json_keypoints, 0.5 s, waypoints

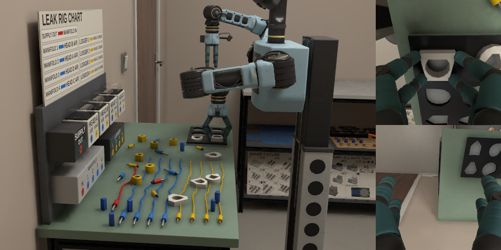R 273 -389 286, 0 0 -100, 0 100 0, 112, tips 19 -66 131, 19 66 131, -19 66 131, -19 -66 131. L 250 -84 34, 0 3 -100, 100 -6 0, 42, tips 19 28 131, 19 -31 131, -19 -24 130, -19 23 130. Base. Camera 326 1698 542, 2 -97 -25, -100 -3 2
{"right": {"points": [273.6, -388.9, 406.3, 273.5, -454.4, 286.1, 273.4, -322.7, 286.4], "thumb": [18.6, -65.8, 131.2], "index": [18.6, 65.7, 131.2], "middle": [-18.6, 65.7, 131.2], "ring": [-18.6, -65.7, 131.2]}, "left": {"points": [249.4, -87.3, 153.6, 280.7, -85.8, 33.6, 218.5, -81.9, 33.6], "thumb": [18.8, 27.9, 130.8], "index": [18.6, -30.6, 131.2], "middle": [-18.6, -24.3, 130.2], "ring": [-18.6, 22.6, 129.9]}, "base": [0.0, 0.0, 0.000]}

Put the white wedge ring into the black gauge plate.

{"right": {"points": [273.5, -388.3, 406.4, 273.4, -454.0, 286.3, 273.3, -322.3, 286.5]}, "left": {"points": [249.0, -87.1, 149.9, 281.8, -85.8, 30.0, 217.0, -81.6, 29.9], "thumb": [18.8, 30.0, 130.8], "index": [18.6, -32.8, 131.2], "middle": [-18.6, -26.5, 130.2], "ring": [-18.6, 24.8, 130.0]}, "base": [0.0, -0.1, 0.000]}
